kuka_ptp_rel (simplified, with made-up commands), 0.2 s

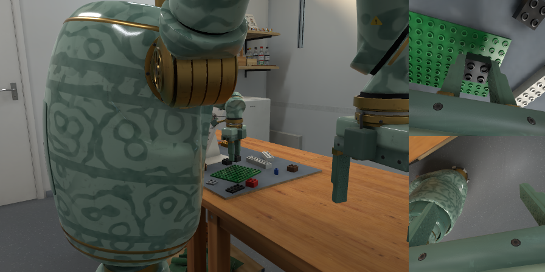R joints 13 137 -23 144 124 -50 46, 294 -373 206, 0 0 -100, 0 -100 0, 110. L joints 75 74 -82 107 -128 90 -49, 442 398 66, 1 -2 -100, 84 55 0, 30. Torso joints 257. Base. Camera -36 -654 386, 31 93 -20, 95 -32 -1

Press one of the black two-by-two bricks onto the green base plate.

R: PTP_REL {A1 0.08, A2 0.04, A3 -0.04, A4 0.07, A5 -0.02, A6 0.02, A7 0.02}
L: PTP_REL {A1 -1.14, A2 -0.70, A3 -0.43, A4 -1.28, A5 0.15, A6 -1.85, A7 -1.67}
L: GRIP(21.2)
SET_base({forward -0.1, left 0.2, turn_left -0.04})
